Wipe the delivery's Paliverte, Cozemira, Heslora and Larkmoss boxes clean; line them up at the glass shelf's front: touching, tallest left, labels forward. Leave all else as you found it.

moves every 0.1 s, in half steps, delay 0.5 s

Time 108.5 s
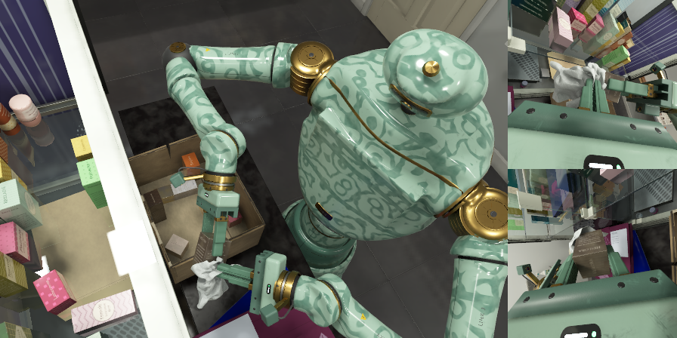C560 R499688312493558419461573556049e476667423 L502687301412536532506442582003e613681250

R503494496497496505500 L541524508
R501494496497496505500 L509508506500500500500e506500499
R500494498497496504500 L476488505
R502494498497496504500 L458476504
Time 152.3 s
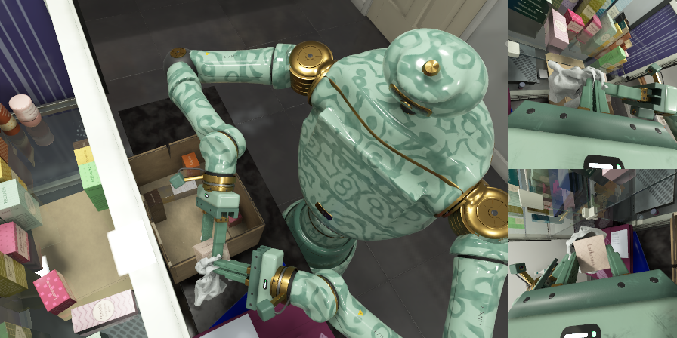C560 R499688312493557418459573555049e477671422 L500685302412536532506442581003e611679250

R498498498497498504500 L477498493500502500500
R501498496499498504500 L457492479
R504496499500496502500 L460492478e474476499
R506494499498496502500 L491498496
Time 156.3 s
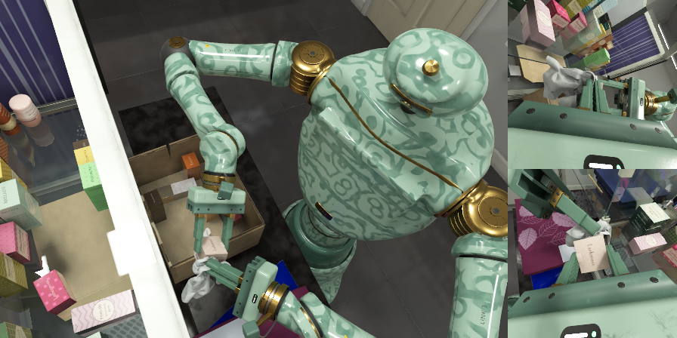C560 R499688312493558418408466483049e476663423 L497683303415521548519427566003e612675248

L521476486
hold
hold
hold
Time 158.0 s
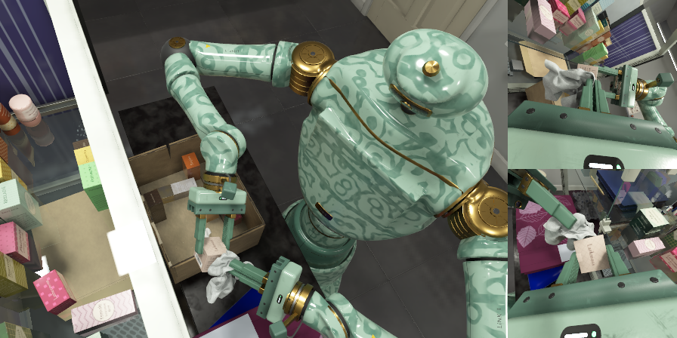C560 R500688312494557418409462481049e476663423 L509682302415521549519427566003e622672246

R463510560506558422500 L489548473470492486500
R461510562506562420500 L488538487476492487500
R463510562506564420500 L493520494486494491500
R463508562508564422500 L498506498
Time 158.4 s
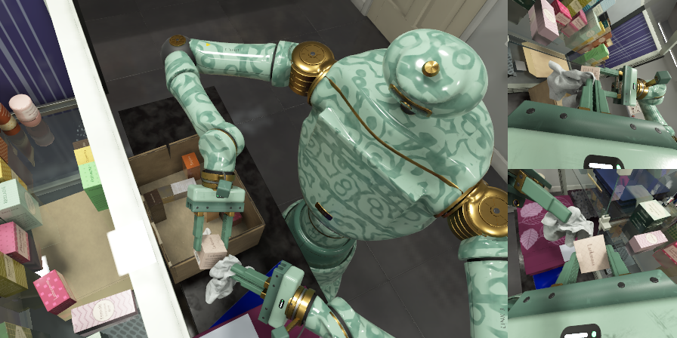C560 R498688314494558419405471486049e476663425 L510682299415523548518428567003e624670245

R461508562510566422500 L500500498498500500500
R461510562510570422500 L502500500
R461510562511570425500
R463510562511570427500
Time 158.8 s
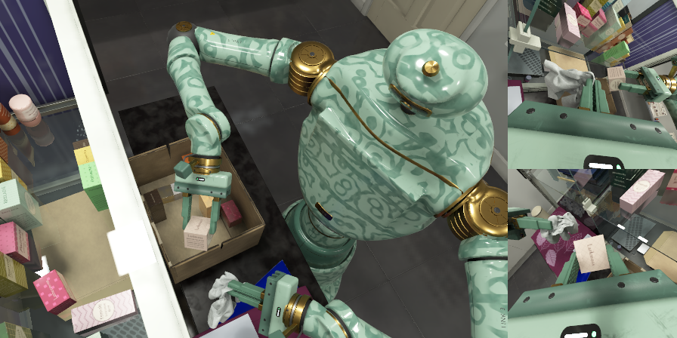C560 R491690325495563423406524525049e479662437 L509691293416539537508440580003e622670245

R463508562510570429500
R463510562512572429500
R461510562512576431500
R461508562514576431500
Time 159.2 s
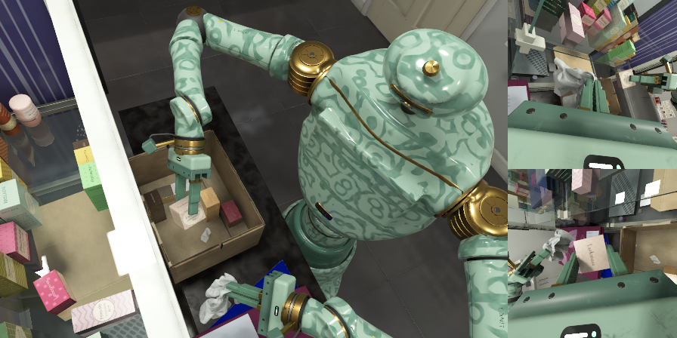C560 R484692338498569428455564562049e484660449 L508692293416541536507443582003e621670245

R463508562513576433500
R463508562515578434500
R463510562515580436500
R461510562515580438500
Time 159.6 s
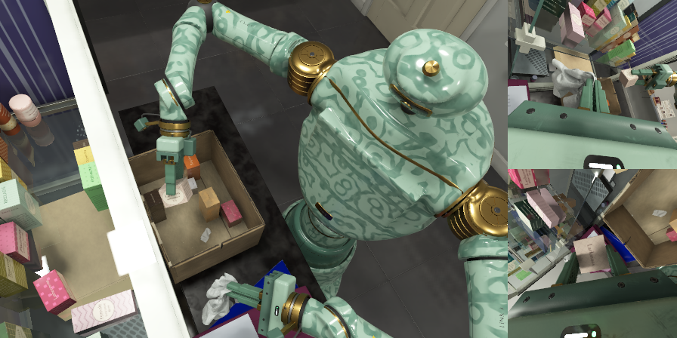C560 R476694351501574433527565571049e489658458 L509692293416541536507443582003e621670245

R461510562516582440500
R463508562518582440500
R463508562518584440500
R463510562518584442500
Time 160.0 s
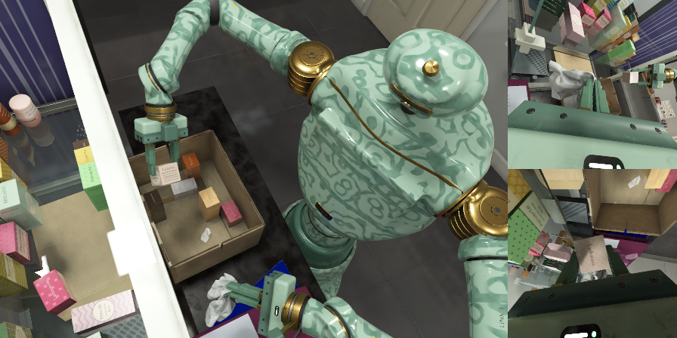C560 R468696364503579438585531543049e493656464 L508692293416541536507443582003e621670245

R461510562519586447500
R461508562520586449500
R463508562520588449500
R463508560520588451500
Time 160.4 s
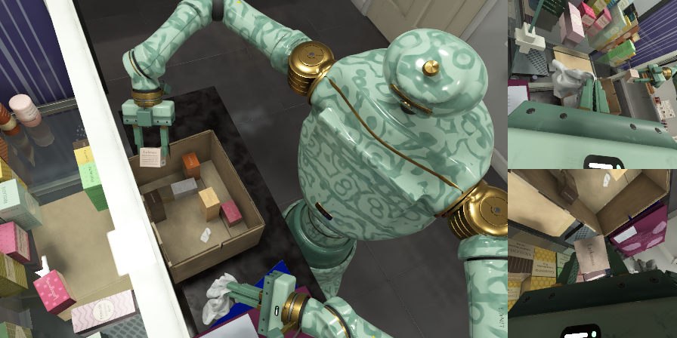C560 R460698377505583444598485487049e496655468 L508692293416541536507443582003e621670245

R461508560520590451500
R461508553522588453500
R456508536523590456500
R450506514523590458500
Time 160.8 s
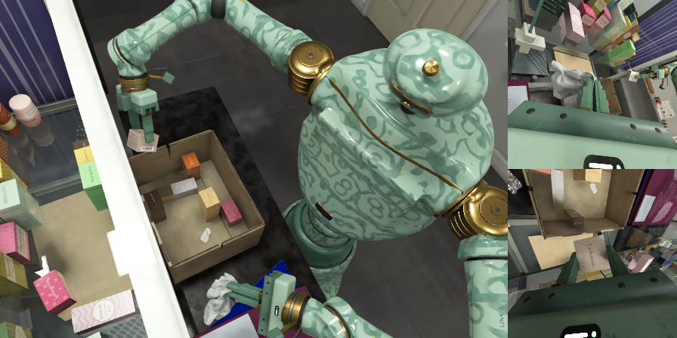C560 R452700390507587451559457432049e498655469 L508692293416541536507443582003e621670245

R442506494524592460500e457506449
R437506479526590464500e449502430
R433504470522580470500e449500420
R433506466517562477500
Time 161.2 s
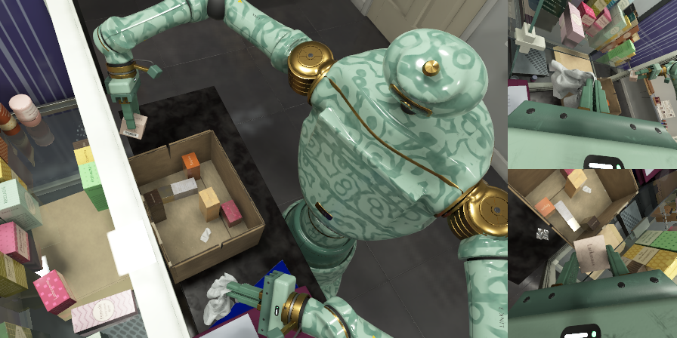C560 R444702402511590457490458410049e497655468 L509692293416541536507443582003e621670245

R427504465511538486500
R429506465507518495500
R445506470
R464502478
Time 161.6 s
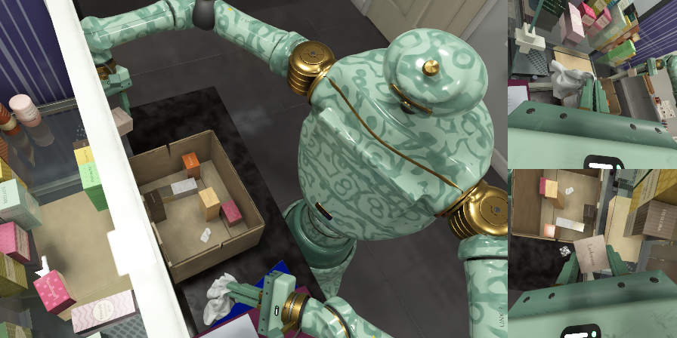C560 R432704403513592464427485434049e488657457 L508692293416541535507443582003e621670245

R482498490
hold
hold
hold
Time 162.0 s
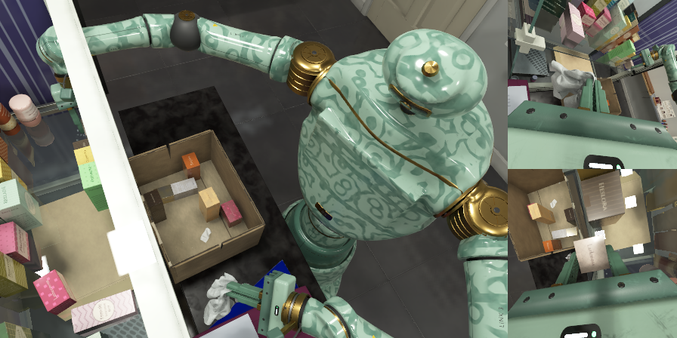C560 R418706397516593467409501459049e478657436 L508692293416541535506443582003e621670245

hold
hold
hold
hold
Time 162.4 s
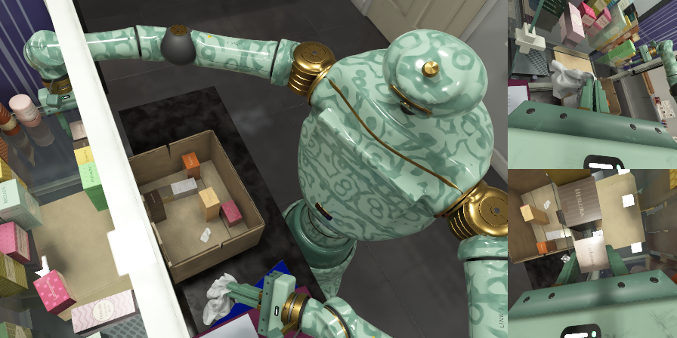C560 R413706394515593468408500460049e476657426 L508692293416541536507443582003e621670245

hold
hold
hold
hold
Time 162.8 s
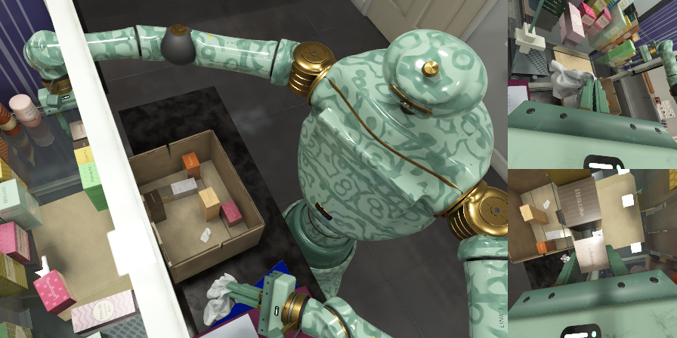C560 R413706394514593468409500460049e476657426 L508692293416541536507443582003e621670245

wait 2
R502500490
R506502483
R506504479502500500500
R508504481
R508502481
R507502487
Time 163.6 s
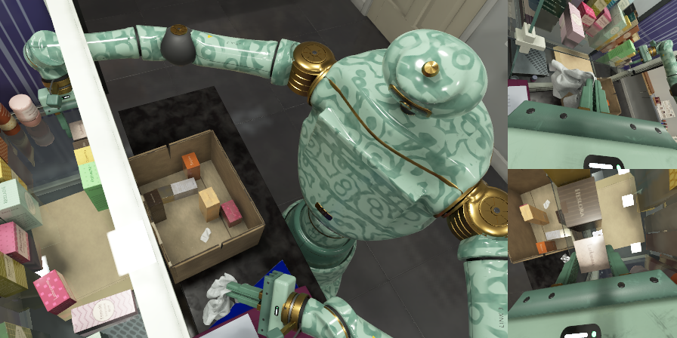C560 R413706394514593468409500459049e476657426 L508692293416541536507443582003e621670245

R506504491500498502500
R503506496500498502524
R502504498500500500500
hold
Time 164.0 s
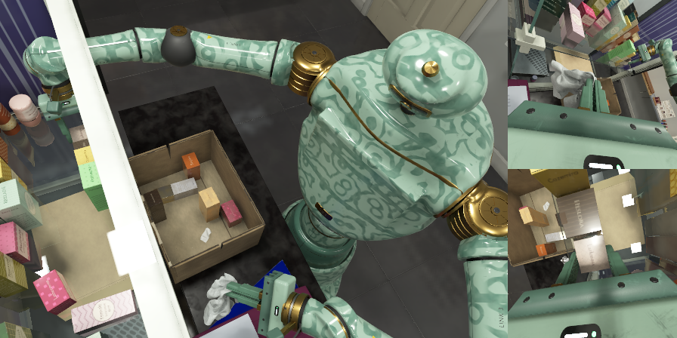C560 R414707390514594468409500459049e476658426 L508692293416541536507443582003e621670245

hold
hold
hold
hold
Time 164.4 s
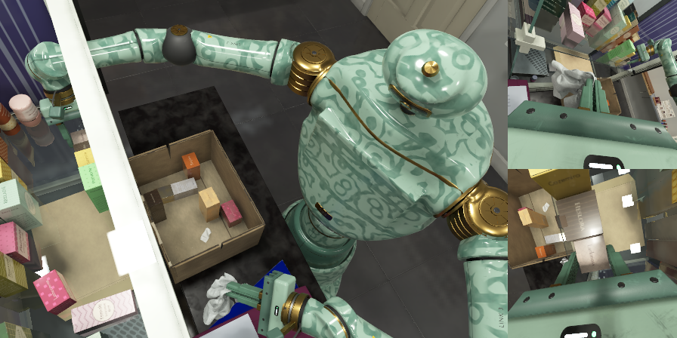C560 R414708388514594469409499459066e476658427 L508692293416541536507443582003e621670245

R500490500
R502480502
R513464507
R526454513
R552458527
R580474537
R608486542
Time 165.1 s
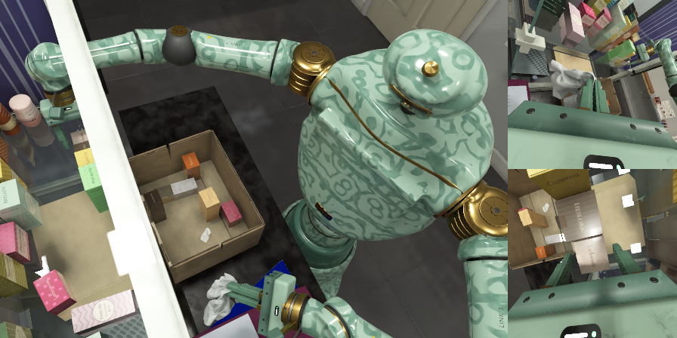C560 R414708388514594469409500459073e476658427 L508692293416541536507443582003e621670245

R623494539
R628498532
R626498523
R601498516
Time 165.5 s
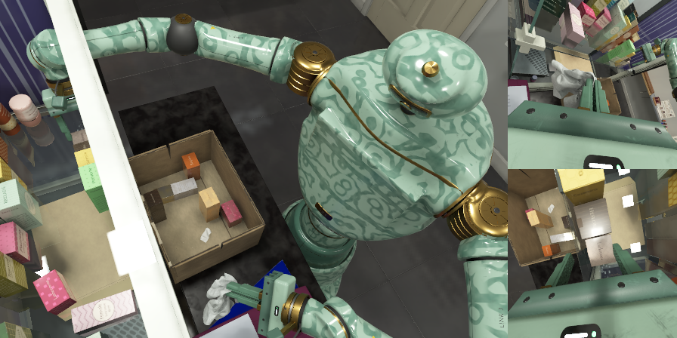C560 R420700390513594469409500459073e478656437 L508692293416541536507442582003e621670245

R567500510
R534500505
hold
hold
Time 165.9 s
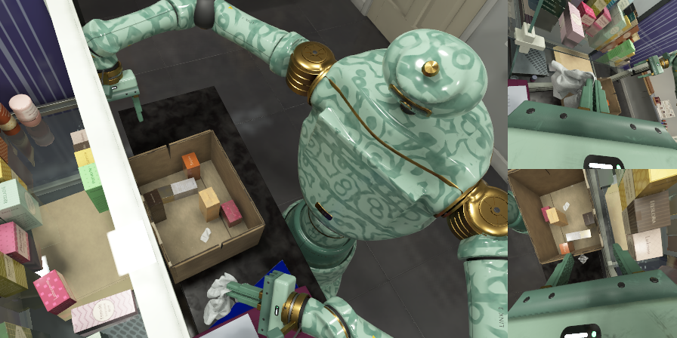C560 R444698398512594469409499459073e491655461 L509692293416541536507443582003e621670245

R502500500
B500499499
B500495491
B499488477
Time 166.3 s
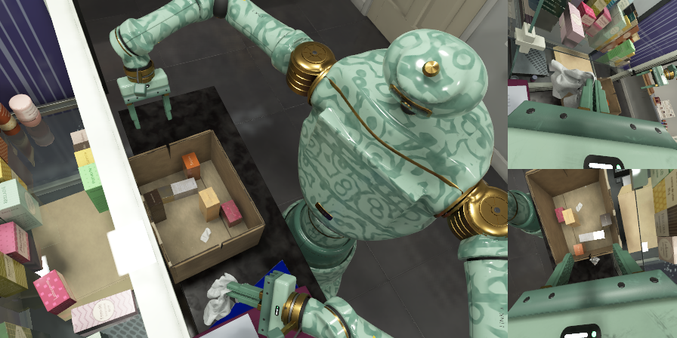C560 R459698400513594469409499459073e499655470 L509692293416541536507443582003e621670245

B497480461
B496473447
B495467436
B494464430
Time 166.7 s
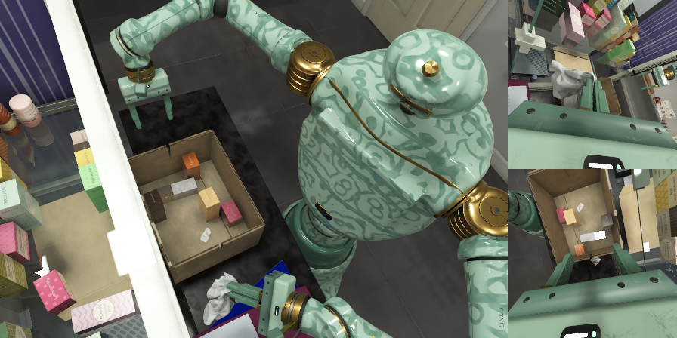C560 R459698400514594469409500459073e499655470 L508692293416541536507443582003e621670245

B494464429
B494466433
B495470442
B497476454
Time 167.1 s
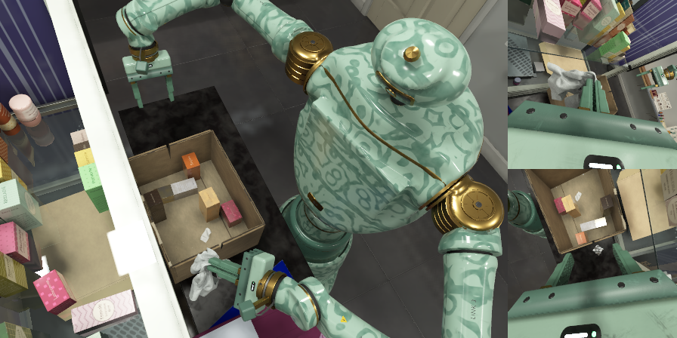C560 R458698421510594468405500469073e505655487 L496692310420541544515442580003e604670251

B498484469
B499492485
hold
hold
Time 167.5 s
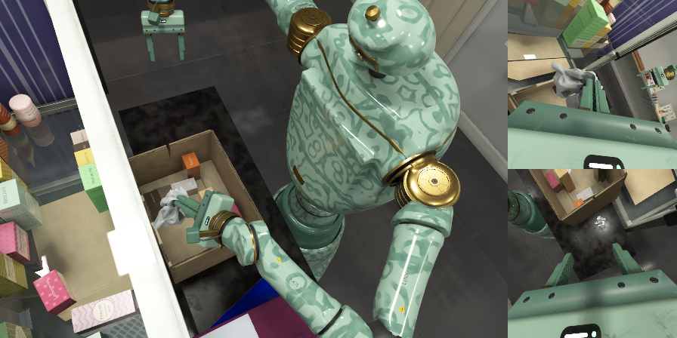C560 R463699462504594466401500488073e522655517 L478692346430541559531443576003e571670266

hold
hold
hold
hold
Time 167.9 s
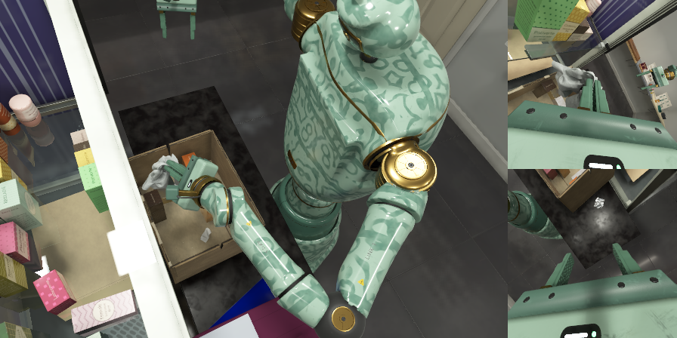C560 R468699482501594466400500498073e532655530 L471692364436541565538443573003e557670276

hold
hold
hold
hold
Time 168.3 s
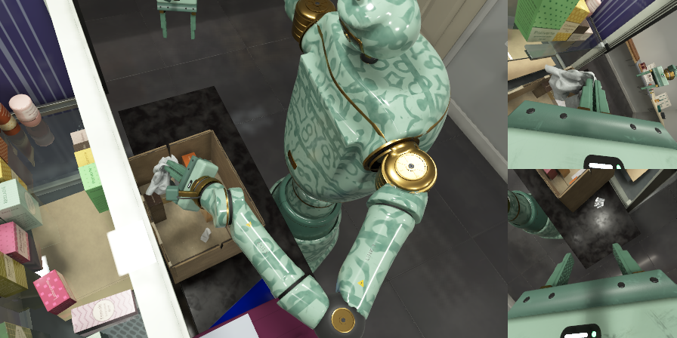C560 R468699482501594466400500498073e532655531 L471692364436541566538443573003e557670276

hold
hold
hold
hold
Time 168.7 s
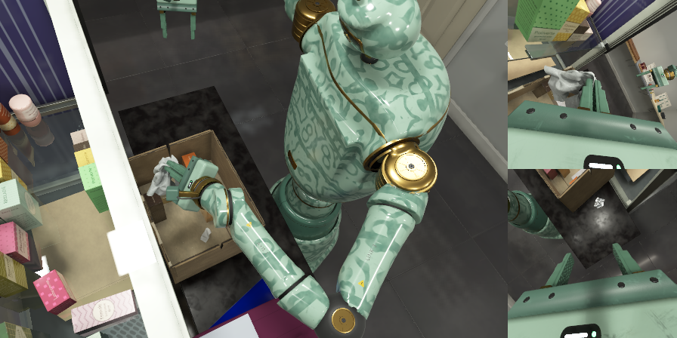C560 R468698481501594466400500498073e532655530 L472692364436541565538443573003e557670276

hold
hold
hold
hold
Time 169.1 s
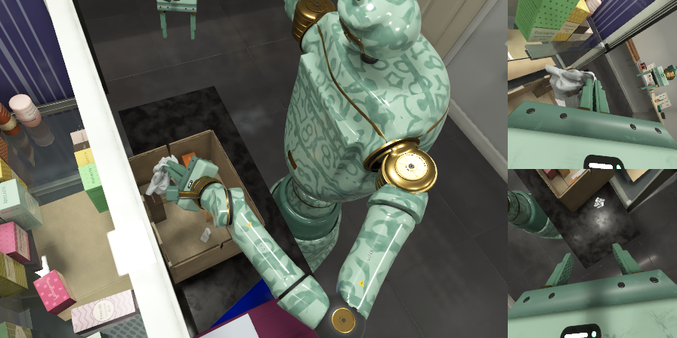C560 R468698481501594466400500498073e532655530 L472692364436541565538443573003e557670276

hold
hold
hold
hold
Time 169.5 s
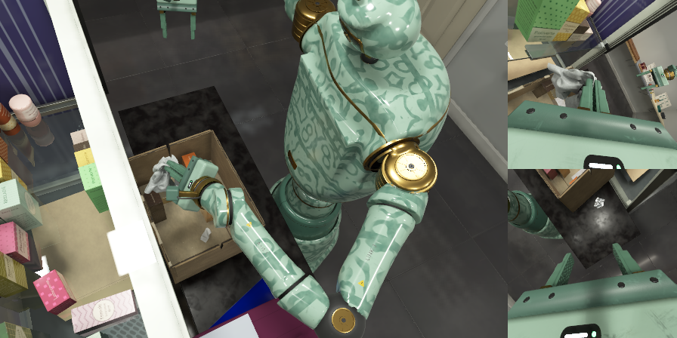C560 R468698481501594466400500498073e532655530 L472692364436541565538443573003e557670276

hold
hold
hold
hold
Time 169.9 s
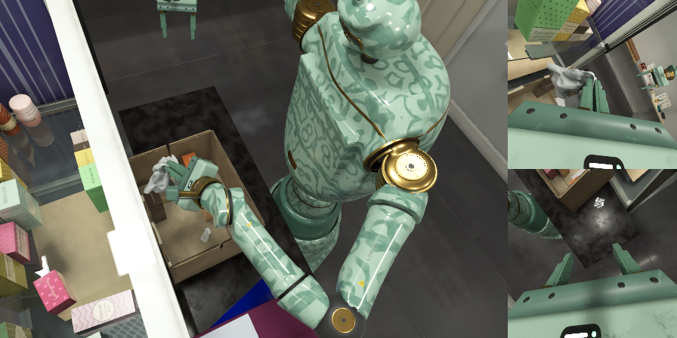C560 R468698481501594466400500498073e532655530 L472692364436541565538443573003e557670276

hold
hold
hold
hold
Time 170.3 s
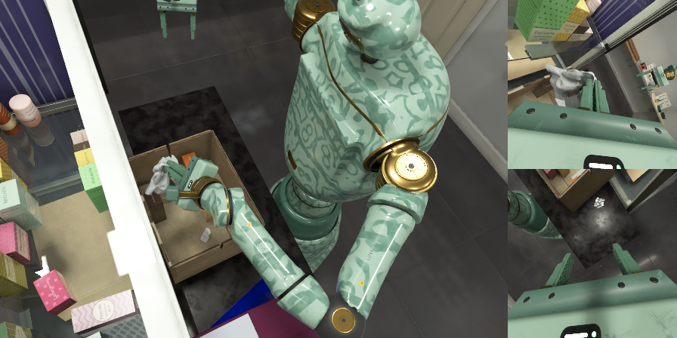C560 R468698481501594466400500498073e532655530 L472692364436541565538443573003e557670276

hold
hold
hold
hold
